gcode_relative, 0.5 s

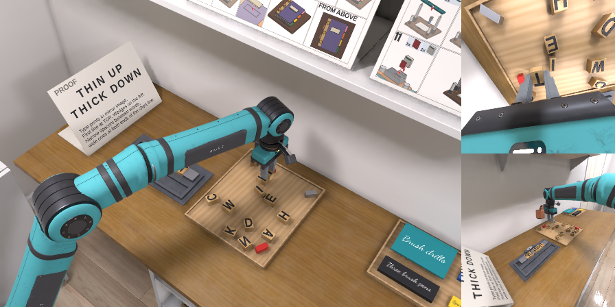R 818 -359 79, 0 0 -100, -98 18 0, 23. Base. Camera 13 -717 1137, 57 34 -75, 52 -85 1

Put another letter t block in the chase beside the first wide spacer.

G91 G1 X-30.1 Y42.7 Z-0.7 A-0.2 B-0.2 C-19.4 S18.4
